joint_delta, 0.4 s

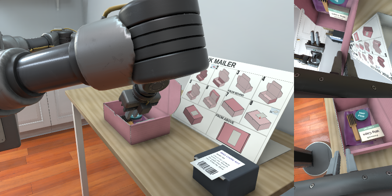R joints 115 49 -117 123 -36 19 -98, 456 -152 122, 1 63 -77, 100 -1 0, 15. L joints 93 37 -95 85 -23 40 75, 616 68 187, 0 -93 -37, 100 0 0, 8. Torso joints 607. Base. Camera 150 -774 425, 48 81 -34, 86 -51 0

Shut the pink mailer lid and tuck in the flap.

R532552476351494678387491 L502500500501499498502498 T498
